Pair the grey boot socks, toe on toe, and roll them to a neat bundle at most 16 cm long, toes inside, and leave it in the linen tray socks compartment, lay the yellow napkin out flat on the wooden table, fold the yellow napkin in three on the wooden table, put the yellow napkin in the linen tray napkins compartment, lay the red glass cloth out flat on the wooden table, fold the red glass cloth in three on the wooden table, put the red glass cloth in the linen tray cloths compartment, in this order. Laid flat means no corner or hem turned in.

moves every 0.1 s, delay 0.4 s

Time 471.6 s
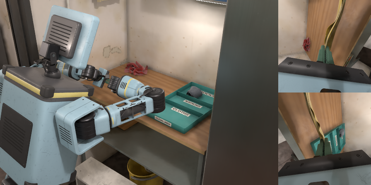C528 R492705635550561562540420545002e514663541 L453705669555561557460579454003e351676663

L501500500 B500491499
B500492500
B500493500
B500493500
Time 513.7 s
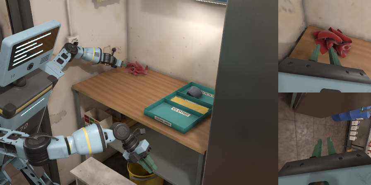C528 R511712480563575479570434473017e404673468 L466722784553550568578501438031e383665699

R500501500
hold
hold
L501502502
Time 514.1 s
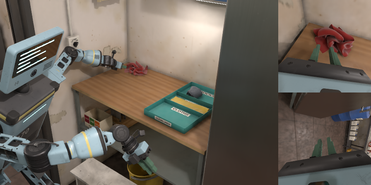C528 R511713480563575479569433473017e404679465 L466726783554550568578500438031e382670699

L503503505
L505506507
L506508508500500500503
L506510509
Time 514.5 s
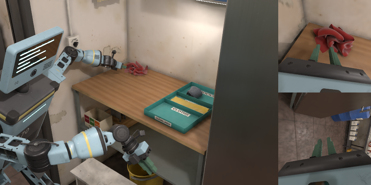C528 R511713481563575479570434473017e404679465 L466726783554550568578500438031e382670699

L506511510500500500495
L505512509
L505512507
L504509505
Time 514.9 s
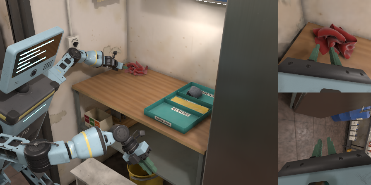C528 R511713481563575479570434473017e404679465 L468729787554550568578500438034e387672698

L503507503
hold
hold
hold
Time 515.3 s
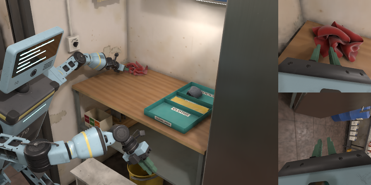C528 R511713481563575480570434473017e404679465 L470733790554550568578500438029e394678697

hold
L500501500
L500502500
L500503500
L500503500
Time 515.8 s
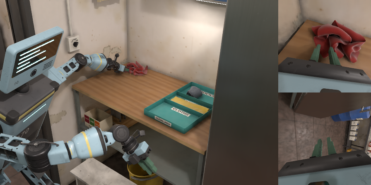C528 R511713481563575480570434473017e404679465 L471735790554550568578500438029e396681696

L500502500
L500502500
hold
hold
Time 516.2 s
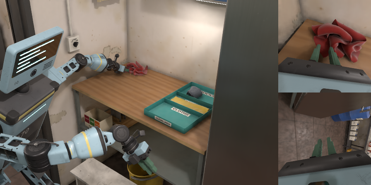C528 R511713481563575479570434473017e404679465 L471736790554550568578500438029e396681696

hold
L500502500500500500497
hold
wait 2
L500503500499500500495
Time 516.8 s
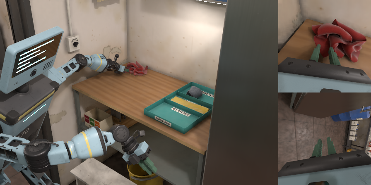C528 R511713480563575480570434473017e404679465 L471736790554549568578500438029e397682696

hold
hold
hold
L501503499500500501495
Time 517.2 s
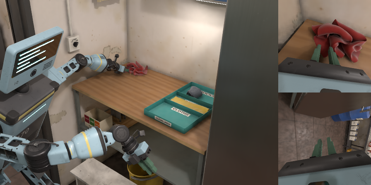C528 R511713480563575480570434473017e404679465 L470736791554549568578500438021e397682696

hold
hold
L500503499
L500503499499500500495
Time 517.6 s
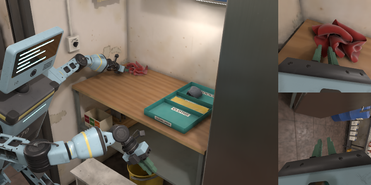C528 R511713480563575480570434473017e404679465 L470736791554549568578500438016e397682696

hold
hold
hold
L500503499499500501497
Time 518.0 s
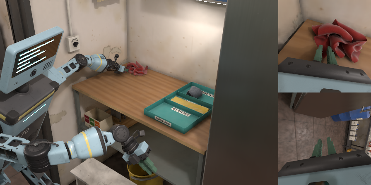C528 R511713480563575480570434473017e404679465 L470736791554549568578500438011e397682696

L500503499499500501497
hold
hold
L500503499500501500495
hold
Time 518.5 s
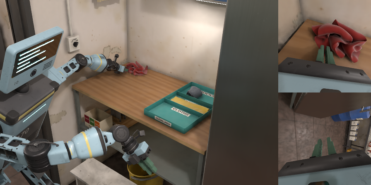C528 R511713480563575480570434473017e404679465 L470736791554549568578500438007e397682696

L501503498499500501500
hold
hold
L500503499
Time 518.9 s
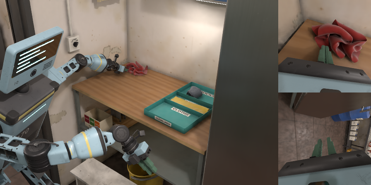C528 R511713480563575480570434473017e404679465 L470736791555549568578500437000e396682696

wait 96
L499500498500500500506
L498496496500500500510
L498491493
Re500500499 L498487491500500500509e491481501
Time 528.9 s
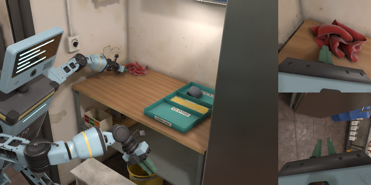C528 R511713480563575480570434473017e404679465 L470736790554549568578500438000e396681696

L502486487499500500500
L504485486499500500507
L508493483499500501500
L511493484500500501505
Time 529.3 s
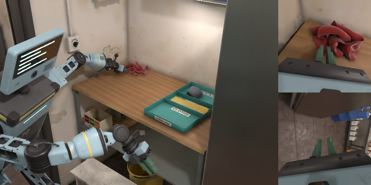C528 R511714481563575480570434473017e404679465 L470734789554550568578500437017e394678697

L513495485
L514497485499500500505
L515501486
L517504489
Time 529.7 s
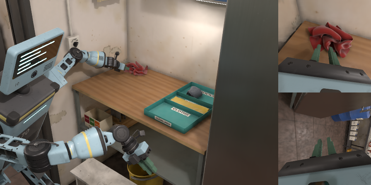C528 R511713481563575479570434473017e404679465 L472728782554551567578500438031e390672697

L517507492
L516510497
L514511503
L511512506500500500505
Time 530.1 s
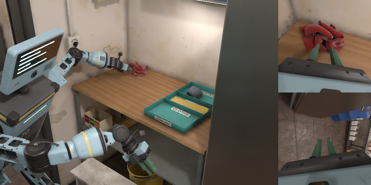C528 R511713481563575479570434473017e404679465 L478728777554551567578500438036e390672697

L508509507
L505506506
L502504503500500500496
L501502501
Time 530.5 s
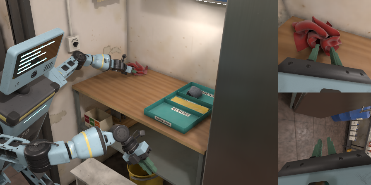C528 R511713481563575479570434473017e404679465 L485731775554551567578500438036e396677696

hold
hold
hold
hold
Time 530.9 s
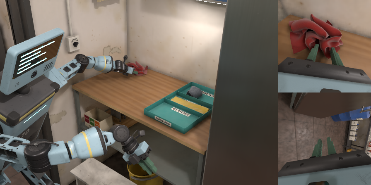C528 R511713481563575480570434473017e404679465 L487735777554551567578499438040e400682695

L500499500500500500490
L500499500500500500490
L500500500500500500490
L500501500500500500490
hold
L500500500
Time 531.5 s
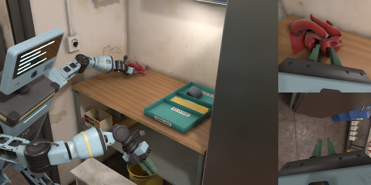C528 R511713481563575479570434473017e404679465 L487734777554551567578499438027e401682695

L500500500500500500491
L500500500500500500491
L501500500500500500495
hold
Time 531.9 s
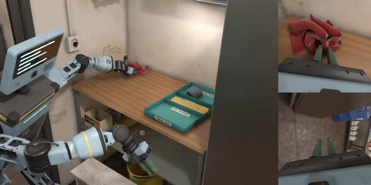C528 R511713481563575479570434473017e404679465 L487735777554551567578499438017e401682695

L500500500
hold
hold
hold
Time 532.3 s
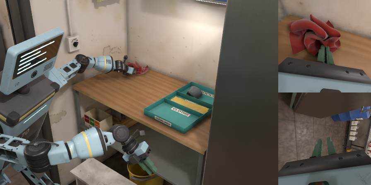C528 R511713481563575479570434473017e404679465 L487735777554551567578500438003e401682695

L500495499
L501489497
L502483495
L503479493
L503475492
L504473490500501500500
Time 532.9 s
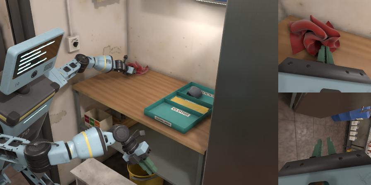C528 R511713481563575479570434473017e404679465 L487733777554551567578500438003e400682695

L504471490
L504471490500502500500
L505471490501502500500
L505471489501502499500
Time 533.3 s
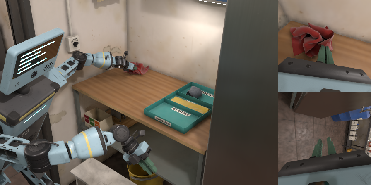C528 R511713481563575479570434473017e404679465 L489723774554551567578500438003e397678696

L506472489
L506472489500502500500e496499501
L507473488500502500500
L507473488500502499500
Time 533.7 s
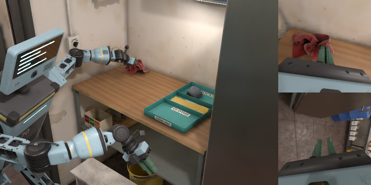C528 R511713481563575479570434473017e404679465 L491711769555551566577500436003e394673696

L506476489
L505478491501501499500
L505483493
L504488495500501500500
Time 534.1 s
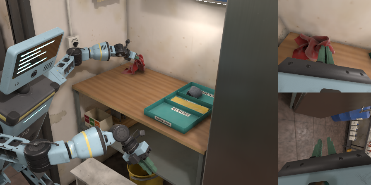C528 R511713481563575479570434473017e404678465 L493699764557551564575500434003e392671697

L502494497
hold
hold
hold
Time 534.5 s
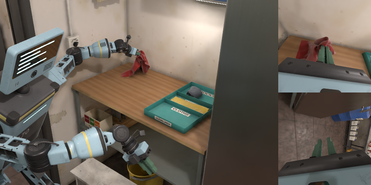C528 R511713481563575479570434473017e404678465 L496690761559550564574500433003e392671696

hold
hold
hold
hold
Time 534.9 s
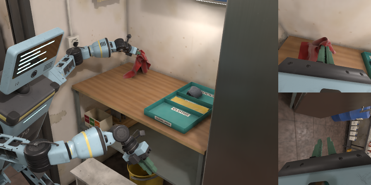C528 R511713481563575480570434473017e404678465 L496689760559550564574500432003e392671696

hold
hold
L502495496
L504489491501501499500
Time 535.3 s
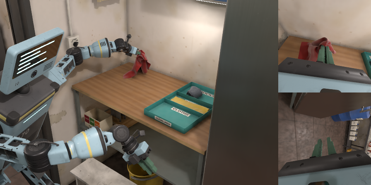C528 R511713481563575480570434473017e404678465 L496689760559550564574500432003e392671696

L506484486
L507480483501502499500
L507476479
L507474476501503499500
L506474474501503499500
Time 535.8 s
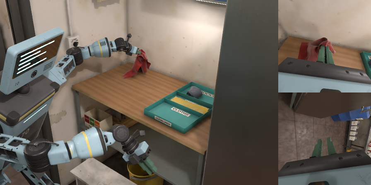C528 R511713481563575479570434473017e404678465 L496688759559550564573500432003e393670696

L505475473501503499500
L503477472501503499500e503503500
L501479470501503499500
L500480469501502499500
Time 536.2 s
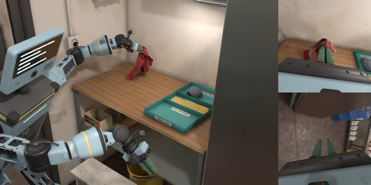C528 R511713481563575479570434473017e404678465 L499678751561548563572500430003e393670696

L499482469501502499500
L497484467501503498500
L494485467501503498500
L492486467501503499500
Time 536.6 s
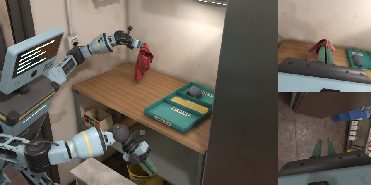C528 R511713481563575479570434473017e404678465 L501667737565546560568500427003e394670696

L491487466501503499500
L490490466500503499500
L489491467500503499500
L488493470e498500501
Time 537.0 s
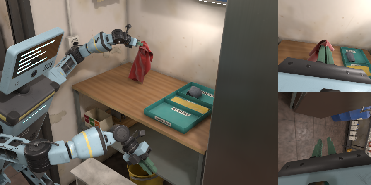C528 R511713481563575479570434473017e404678465 L500659723568543559565500424003e393669696

L488494474501502500500
L491496480501502500500
L494498486
L497499493
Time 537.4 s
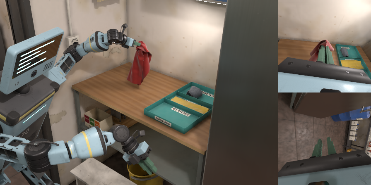C528 R511713481563575479570434473017e404678465 L496655710571542557563499422003e390667696

L499500497500501500500
L500500500
hold
hold
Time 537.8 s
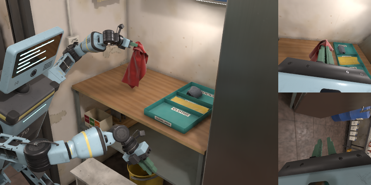C528 R511713481563575480570434473017e404678465 L491652699573541555561500421003e390667697

R500498500 L500498500
R500490500e499494501 L499492500e496488499
R500480500500500499500e498485503 L499483500500500499500e493476499
R499472500e497477505 L498475500e493470500
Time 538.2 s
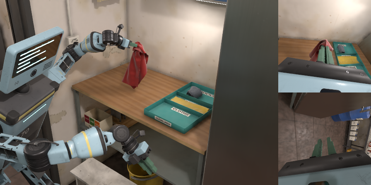C528 R511713481563575480570434473017e404678465 L491652698573541555560500420003e389667697

R499470500e497474507 L498472500499500499500e495470500
R500477500500500500500e497477508 L500478500e497475500
R501484500e497481509 L501483500e499479501
R500490500e497483511 L502487500e499480502
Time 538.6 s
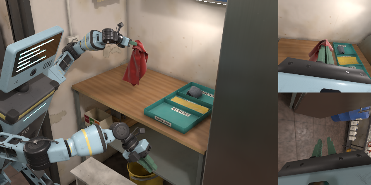C528 R511709481564574479569433473017e404675466 L491649698573540555560500420003e388662696

R500498500500500501500e497487511 L503494499501501501500e499482502
R500505500 L503501498
R500507500 L502504499
L500500500500500500500
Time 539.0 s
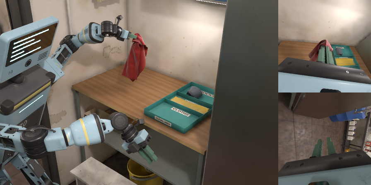C528 R511698480564574479569433473017e403665469 L490639698573540555560498420003e387650696

hold
hold
hold
hold
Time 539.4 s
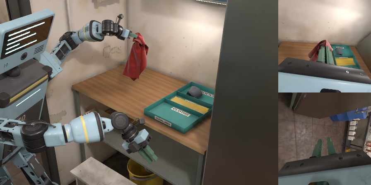C528 R511699481563575480570434473017e402662472 L491638698573541555560500420003e386646697

hold
Le505508500
Le510517501
Le513521501
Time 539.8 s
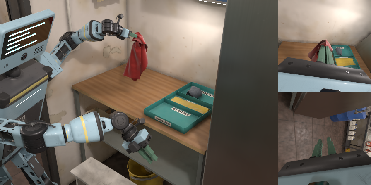C528 R511698480563575479569433473017e402662472 L491637698573541555560500420003e386646697

Le512518500
Le511515499
Le509513498
hold
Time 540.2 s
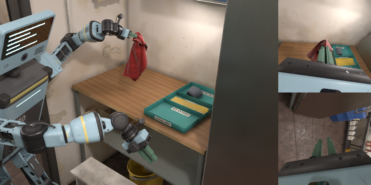C528 R511698480563575479570434473017e402662472 L491637698573541555560500420003e388650697

Le506509499
hold
hold
hold
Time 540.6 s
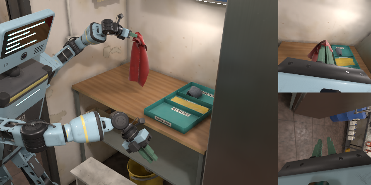C528 R511698481564574479569433473017e402661472 L491637698573540555560500420003e393656697

hold
L500500500
hold
hold
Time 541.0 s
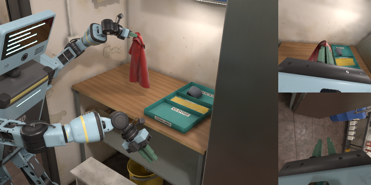C528 R511698480563575479569433473017e402662472 L491637698573541555560500420003e394659697

hold
hold
L501500499
L502500498 B500500502
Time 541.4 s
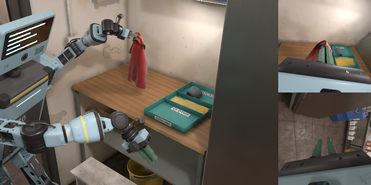C528 R511698480563575479569433473017e402662472 L491637698573541555560500420003e394658697

L504500496500501500500 B500499505
L506499494 B501498507
L508499492500502500500 B501498508
L510500490500502500500 B501498509
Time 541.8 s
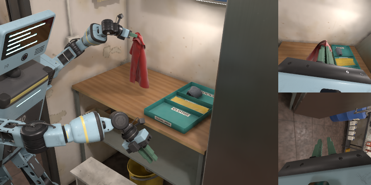C528 R511698480563575479569433473017e402662472 L491637698573541555560500420003e394659697

L511500490500502500500e513505495 B501498511
L512500488500503500500 B501498514
L513500486500504500500 B501497516
L515501485500504500500e518506492 B502496516
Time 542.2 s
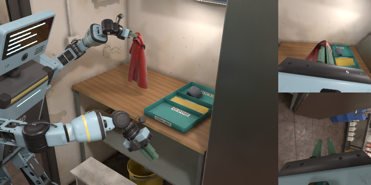C528 R512698483564574480570433474017e404662472 L491637698573541555560500420003e396661696

L516498484500503499500 B502496517
L518499482500504499500 B502496519
L519501481500504500500 B502496521
L519500481500504500500 B502496521
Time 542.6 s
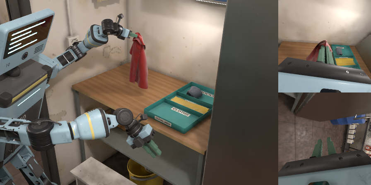C528 R516698490564575483571433477017e407662475 L491637698573541555560500420003e398664694

L520500480501505500500 B502496522
L521500479501505500500e518501489 B502495523
L521499478500505500500 B502495524
L521499478500505500500 B502495523
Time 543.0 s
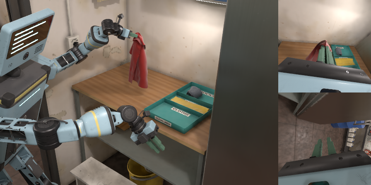C528 R520698498565575487572433481017e412661477 L491637698573541555560499420003e399666692

L521500478500505499500 B502495524
L522501479500505499500 B502495524
L522500479500505500500 B503495524
L521500478500505500500 B503496523
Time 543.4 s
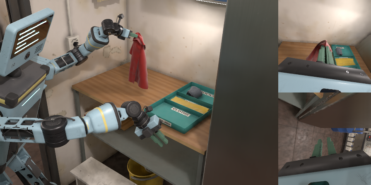C528 R524698509566575491573433486017e418661481 L491637698573541555560500420003e400667689

L521500478500505500500 B502496523
L520500480500505500500 B502495523
L518499481500505500500 B502495522
L518499480500504500500 B502496521
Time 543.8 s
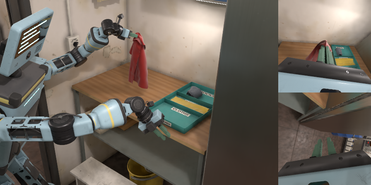C528 R528698521567575496574433492017e424661485 L491637698573541555560500420003e399668686

L519500482500504499500 B502496519
L517500484500504499500 B502496519
L515500484500504500500 B501497517
L514500486500503500500 B501497516
